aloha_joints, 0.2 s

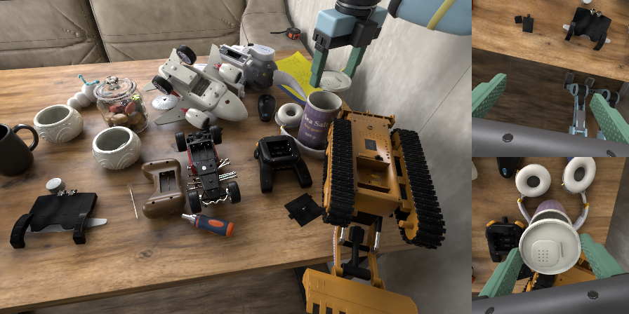R joints 132 33 -86 65 -87 101 -163, 642 -275 187, 0 0 -100, 26 -97 0, 76. L joints 169 71 -101 106 114 -116 40, 409 405 315, 0 0 -100, 0 -100 0, 110. Torso joints 303. Camera 223 -12 451, 65 -10 -75, -15 -99 0
[2.941, 1.238, -1.762, 1.858, 1.991, -2.018, 0.692, 1.00, 2.312, 0.583, -1.499, 1.136, -1.520, 1.768, -2.841, 0.69, 0.303]

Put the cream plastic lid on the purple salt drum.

[2.939, 1.238, -1.763, 1.859, 1.990, -2.016, 0.692, 1.00, 2.300, 0.591, -1.527, 1.150, -1.513, 1.731, -2.838, 0.64, 0.304]
